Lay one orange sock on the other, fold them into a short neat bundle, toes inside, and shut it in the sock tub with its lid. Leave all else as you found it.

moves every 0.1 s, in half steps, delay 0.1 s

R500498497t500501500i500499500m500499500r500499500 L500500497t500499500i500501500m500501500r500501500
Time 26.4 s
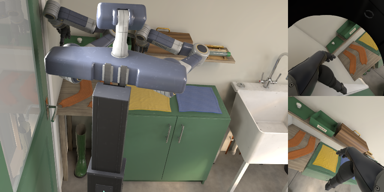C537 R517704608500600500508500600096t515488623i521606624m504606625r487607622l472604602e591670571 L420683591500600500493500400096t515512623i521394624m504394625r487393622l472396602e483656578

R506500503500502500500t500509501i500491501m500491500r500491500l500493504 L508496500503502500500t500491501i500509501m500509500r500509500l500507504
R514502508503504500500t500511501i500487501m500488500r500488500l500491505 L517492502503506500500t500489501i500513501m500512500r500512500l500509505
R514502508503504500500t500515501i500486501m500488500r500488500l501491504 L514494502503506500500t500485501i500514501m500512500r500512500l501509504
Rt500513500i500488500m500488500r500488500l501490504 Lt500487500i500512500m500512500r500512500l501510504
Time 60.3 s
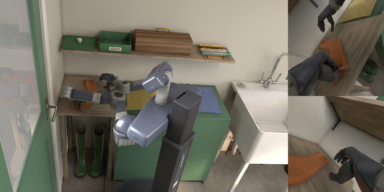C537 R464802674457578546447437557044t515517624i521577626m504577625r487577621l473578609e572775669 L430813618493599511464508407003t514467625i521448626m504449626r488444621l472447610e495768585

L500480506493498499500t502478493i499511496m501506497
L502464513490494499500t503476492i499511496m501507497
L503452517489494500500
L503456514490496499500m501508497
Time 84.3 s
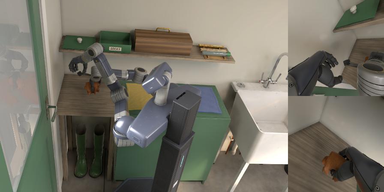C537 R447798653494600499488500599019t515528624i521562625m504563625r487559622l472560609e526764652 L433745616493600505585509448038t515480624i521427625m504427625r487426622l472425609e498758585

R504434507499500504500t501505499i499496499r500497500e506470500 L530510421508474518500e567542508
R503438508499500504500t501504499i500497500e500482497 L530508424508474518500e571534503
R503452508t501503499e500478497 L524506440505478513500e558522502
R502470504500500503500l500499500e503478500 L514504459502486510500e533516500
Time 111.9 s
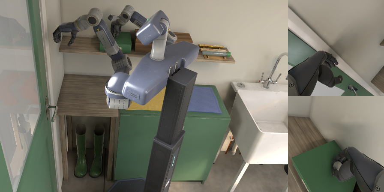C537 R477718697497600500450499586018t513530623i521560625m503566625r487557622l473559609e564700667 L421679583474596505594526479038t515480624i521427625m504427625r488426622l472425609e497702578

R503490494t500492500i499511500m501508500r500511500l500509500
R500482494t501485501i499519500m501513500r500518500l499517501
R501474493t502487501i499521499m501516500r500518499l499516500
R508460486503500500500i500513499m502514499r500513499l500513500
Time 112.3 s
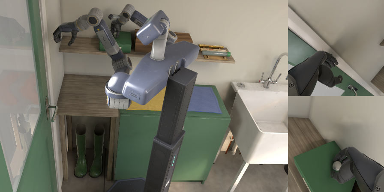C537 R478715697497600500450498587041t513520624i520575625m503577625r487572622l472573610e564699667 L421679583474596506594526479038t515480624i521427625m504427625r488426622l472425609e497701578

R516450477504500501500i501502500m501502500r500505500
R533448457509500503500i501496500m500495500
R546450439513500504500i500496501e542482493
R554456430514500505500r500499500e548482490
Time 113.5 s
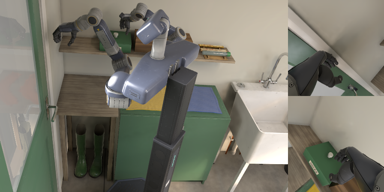C537 R493697677491598515451482585050t514515624i521580626m504580625r487580622l473582610e576691664 L421679583474596505594526479038t515480624i521427625m504427625r487426622l472425609e497701578

hold
R500498494
hold
hold
hold
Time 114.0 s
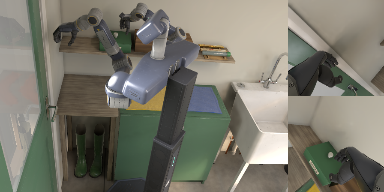C537 R493697677491598515451482585050t514515624i521580626m504580625r487580622l473582610e576691664 L421679583474596506594526479038t515480624i521427625m504427625r487426622l472425609e497701578

hold
hold
hold
hold
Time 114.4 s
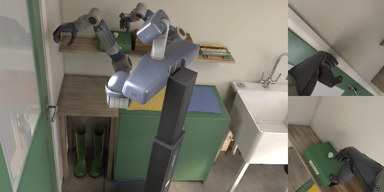C537 R493697677491598515451482585050t514515624i521580626m504580625r487580622l473582610e576691664 L421679583474596506594526479038t515480624i521427625m504427625r487426622l472425609e497701578

hold
hold
hold
hold
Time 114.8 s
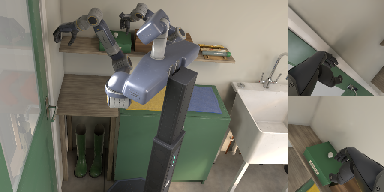C537 R493697677491598515451482585050t514515624i521580626m504580625r487580622l473582610e576691664 L421679583474596506594526479038t515480624i521427625m504427625r488426622l472425609e497701578

done
